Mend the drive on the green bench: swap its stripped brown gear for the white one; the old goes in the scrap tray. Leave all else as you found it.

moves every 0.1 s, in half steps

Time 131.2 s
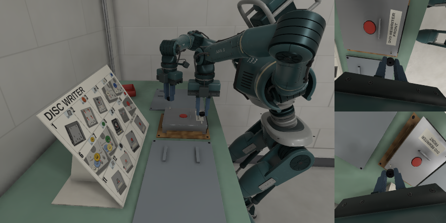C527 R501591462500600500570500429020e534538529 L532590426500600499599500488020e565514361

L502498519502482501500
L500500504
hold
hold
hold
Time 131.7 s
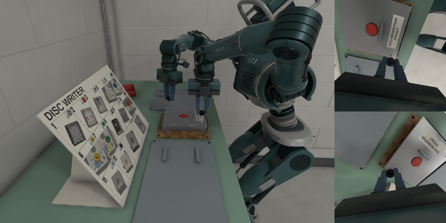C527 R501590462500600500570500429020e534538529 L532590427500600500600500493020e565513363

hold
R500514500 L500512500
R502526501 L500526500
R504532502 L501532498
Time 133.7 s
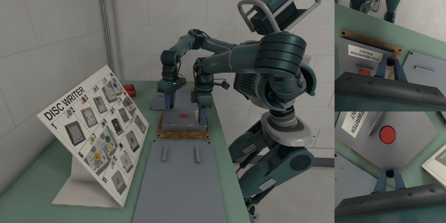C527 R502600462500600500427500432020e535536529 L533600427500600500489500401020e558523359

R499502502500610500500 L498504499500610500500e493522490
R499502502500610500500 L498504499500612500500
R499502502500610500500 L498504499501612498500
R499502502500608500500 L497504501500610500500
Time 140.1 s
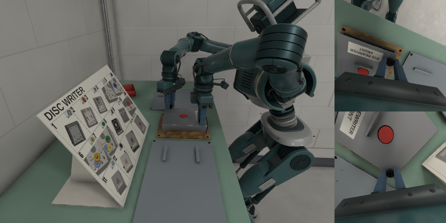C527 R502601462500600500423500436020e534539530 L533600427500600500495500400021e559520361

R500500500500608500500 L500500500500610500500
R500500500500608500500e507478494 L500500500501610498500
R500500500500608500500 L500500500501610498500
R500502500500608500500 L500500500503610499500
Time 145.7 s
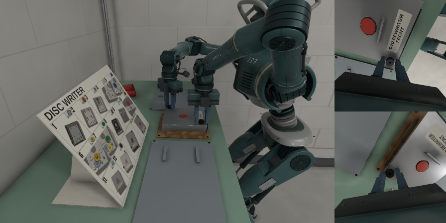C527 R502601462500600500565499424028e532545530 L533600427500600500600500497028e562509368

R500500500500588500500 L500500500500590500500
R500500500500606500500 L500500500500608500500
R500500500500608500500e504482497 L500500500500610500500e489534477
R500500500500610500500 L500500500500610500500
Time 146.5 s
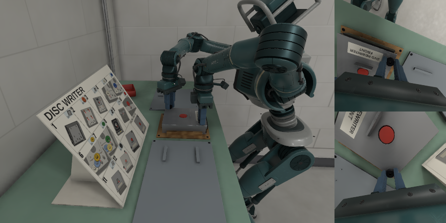C527 R502601462500600500431500427020e534540529 L533600427500600499505499400021e559520361

R500500500500610500500 L500502500502610501500
R500500500500608500500e506480496 L500502500503610499500
R500500500499610502500 L500502500501612498500
R500502500499608502500 L500502500500610500500
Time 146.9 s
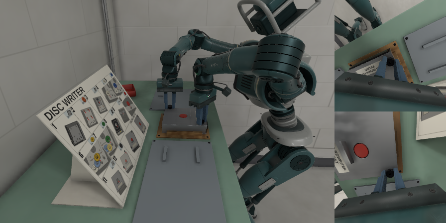C527 R502601462500600500400500509020e535536528 L533600427500600500424500435021e557524359

R500502500499606502500 L500502500500608500500e494520493
R500502500500608500500 L500502500501608498500
R500502500500608500500 L500502500501610498500
R500502500500610500500e510476493 L500502500501612498500
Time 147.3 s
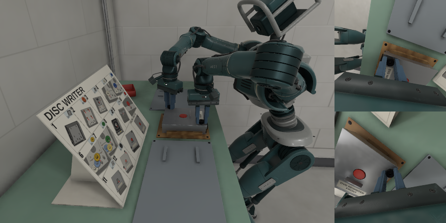C527 R502601462500600501428500570020e536533527 L532600427500600499400500498021e556528358

R500502500500610500500 L502502501501610498500e494518493
R500502500499608502500 L502502501501610498500
R499502502499608502500 L502502501501610498500e500498500
R499502502500610500500 L502502501501610498500
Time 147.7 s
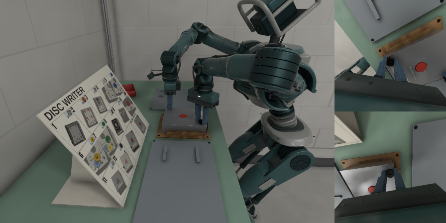C527 R502601462500600500500500600020e538528525 L532600427500600500429500571021e556530357

R499502502498610499500 L502502501501610498500
R499502502498608499500 L502502501501612498500
R499502502500610500500 L502502501501612498500e503496499
R499502502500610500500 L502502501501610498500
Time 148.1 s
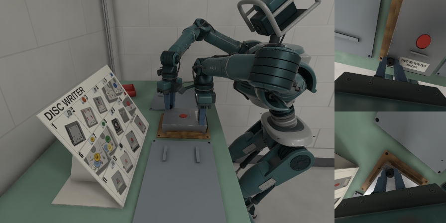C527 R502601462500600500578500562020e540524523 L532600427500600500513500599020e556529357

R499502502500608500500e516474481 L503502499501608498500
R499502502500608500500 L503502499501610498500
R499502502500600500500 L503502499501602498500
R499502502500564500500 L503502499501566498500
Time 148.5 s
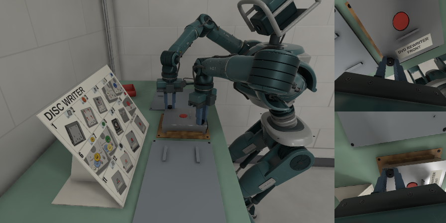C527 R502601462501600500600499494020e543519519 L532600427500600500577501564020e555531357

hold
hold
hold
R499502502502456501510 L501500498500454500510e501504498
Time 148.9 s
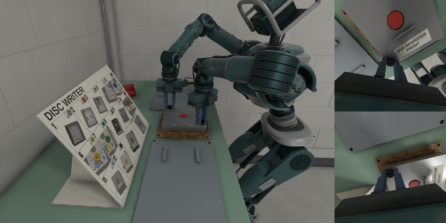C527 R502601462500600500600500491020e543519518 L532600427500600500578500562020e555531357

R499502502502412501508 L501500498500410500508
R500500500500390500500 L501500498500390500500
R500498500500390500500 L500500500500388500500
R500500500500392500500 L502500501500390500500
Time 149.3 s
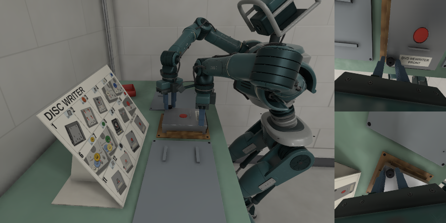C527 R502601462500600500577500564028e540523522 L533600427500600500510500599028e556529357

R500500500502392501500 L500500500500390500500e502488505
R500500500502392501500 L499500502500390500500
R500500500500392500500 L500500500500390500500
R500502500500390500500 L500500500498390499500
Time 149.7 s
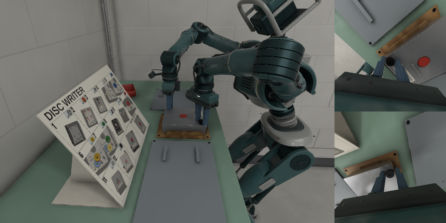C527 R502601462500600500508500600028e538528525 L533600427499600500435500576028e557526358

R500500500500392500500 L500500500498390499500e503486508
R500500500500392500500e494516508 L500500500500392500500
R499500497500392500500 L500500500500390500500
R501500498502392501500 L500500500500390500500
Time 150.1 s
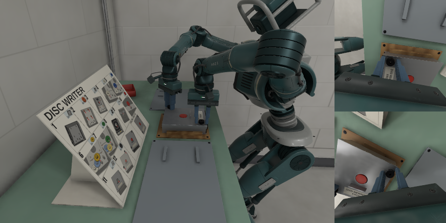C527 R502601462500600500442500582028e536532527 L533600427500600500401500517028e558522360

R500500500502392501500 L500500500500390500500
R500500500500390500500 L500500500500390500500
R500500500500390500500 L500500500500390500500e506480511
R500500500500392500500 L500500500500390500500
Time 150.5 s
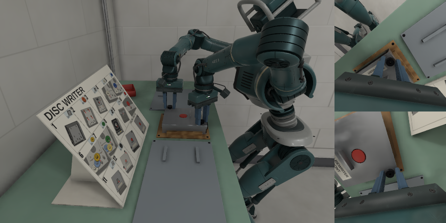C527 R502601462500600500401500516028e535536529 L533600427500600500419500441028e560517362

R500500500502392501500 L500500500500390500500
R500500500502392501500 L500500500498390499500e502488510
R500500500500390500500 L500500500498388499500e498498504
R500502500501390498500 L500500500500390500500
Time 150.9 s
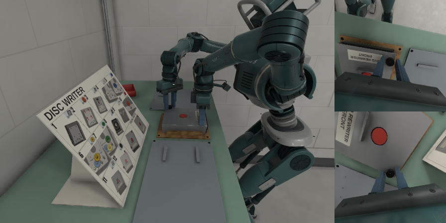C527 R502601462500600500426500433028e534540530 L533600427500600499498499400028e560514364

R500500500502390501500 L500500500500392500500e502498501
R501500498500392500500e498506499 L500500500500392500500e501502498
R501500498500392500500 L500500500500390500500e500506496
R500500500502392501500 L500500500500390500500e502498501
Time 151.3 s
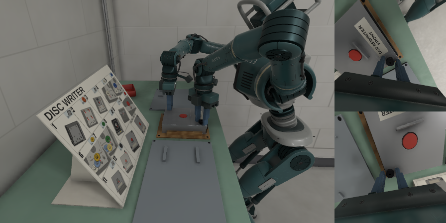C527 R502601462500600500496500400028e533542530 L533600427500600500570500428028e561514365

R500500500502390501500 L500500500500390500500e499502497
R500500500500390500500 L500500500500390500500
R500500500500400500500 L500500500500398500500e507482514
R500500500500436500500 L500500500500434500500
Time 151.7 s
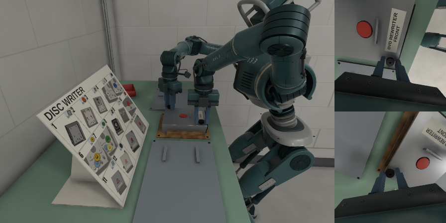C527 R502601462500600500564500424028e533544530 L533600427500600500600500495028e561512366

R500500500500476500500 L500500500500474500500
L500500500
hold
hold
hold
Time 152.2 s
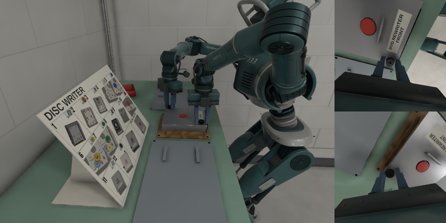C527 R502601462500600500568500426028e533545530 L533600427500600500600500500028e562511366

R500500500500544500486 L500500500500544500486
R500500500500588500500 L500500500500590500500
R500500500500608500500 L500502500500610500500e488532479
R500500500500606500500 L500502500500608500500
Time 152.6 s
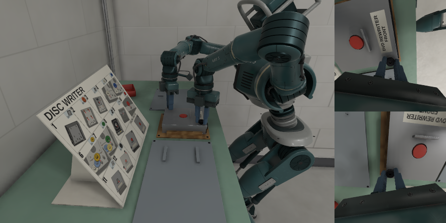C527 R502601462500600500514500401020e533543530 L533600427500600500582500443021e560515364

R500500500500608500500 L500502500500610500500
R500500500498610499500 L500502500500612500500
R500500500498610499490e504482497 L500502500500612500490e492528485
R500500500500610500500 L500502500500612500500
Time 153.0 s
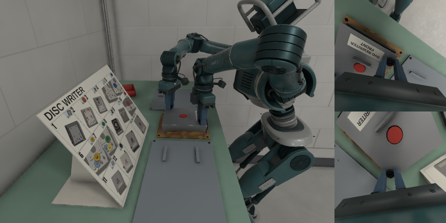C527 R502601462500600500439500421020e533541530 L533600427500600499515499401020e558520361

R500500500500608500500 L500502500501610498500
R500500500500608500500 L500502500501610498500
R500500500500608500500 L500502500501608498500e493522490
R500500500499610502500 L500502500502610501500
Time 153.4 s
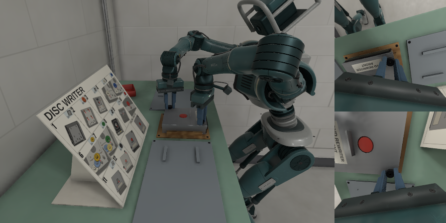C527 R502601462500600501401500488020e534538529 L533600427500600499439499421020e557524359

R500500500499610502500 L500502500502612501500
R500500500499608502500 L500502500501610498500
R500500500499608502500e507478494 L500502500501610498500e492520494
R499500502499608502500 L500502500500610500500
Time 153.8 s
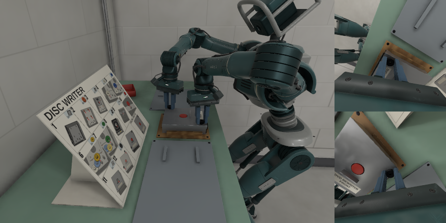C527 R502601462500600501422500562020e535534528 L533600427500600499401500489020e556528358

R500500500500608500500 L500502500500610500500
R499500502500610500500 L500502500501612498500
R500500500500610500500 L500502500501612498500e500500500
R500500500499608502500 L500502500500610500500
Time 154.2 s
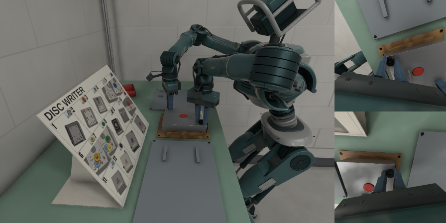C527 R502601462500600501490499600020e537531526 L532600427500600500424500565020e556529357

R500500500499608502500e511476490 L500502500500610500500
R499500502500608500500 L500502500501610498500e500498500
R499500502498610499500 L500502500501610498500
R499500502500608500500 L500502500500608500500
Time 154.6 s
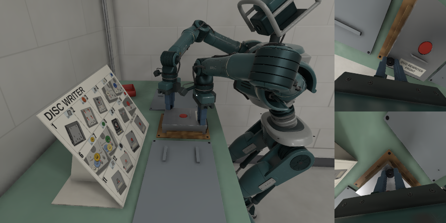C527 R502601462501600500564499577020e539526524 L532600427500600500494500600020e556529357

R499500502500608500500 L500502500500610500500
R499502502500608500500 L500502500500610500500e503496499
R497502501499608502500 L501502498500610500500
R497502501499600502500 L501502498501602498500
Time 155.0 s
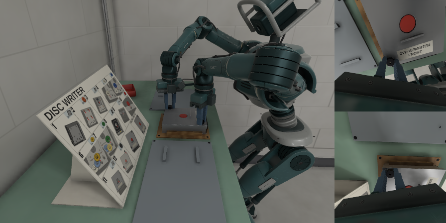C527 R502601462501600500600499509020e541522521 L532600427500600500567501574020e556529357

R497500501500564500500 L501502498501566498500
R497500501500526500500 L501500498501526498500
hold
L501500498500500500500
hold
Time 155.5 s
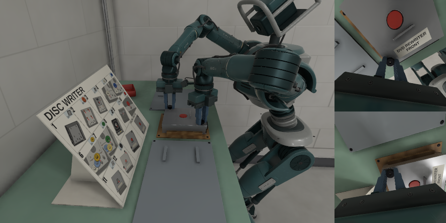C527 R502601462501600500599499489020e543520519 L532600427500600500581500559020e556530357

hold
R497500501502456501510 L500500500500456500510
R499500502502412501508e490514511 L500500500500416500508
R500502500500392500500 L500500500500398500500
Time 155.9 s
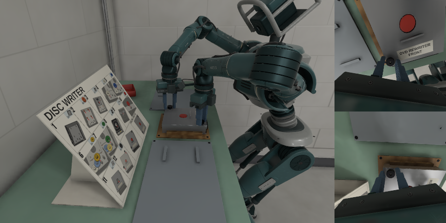C527 R502601462500600500596500528028e542522521 L532600427500600500553500585028e556529357

R501500498500392500500 L500500500500398500500
R501500498500390500500 L500500500500396500500e503488504
R500500500500392500500 L500500500500398500500
R500500500502392501500 L502500501500396500500
